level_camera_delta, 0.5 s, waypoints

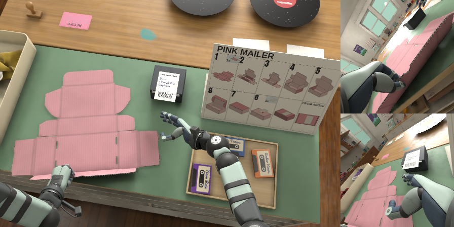R -28 969 344, -97 21 -10, 0 42 91, 81, tips 14 17 91, 20 112 91, 4 114 97, -13 111 92. L -322 1049 212, 1 97 23, -6 23 -97, 0, tips 13 -33 105, 17 -44 106, 4 -44 104, -11 -43 101. Base. Camera 1100, 1 92 38, 100 -1 0

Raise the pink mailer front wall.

R480495530473512519500t499500500i500500500m500499500r500500500 L500502496500500500500t501483494i500510496m500501499r500499501 B500500500
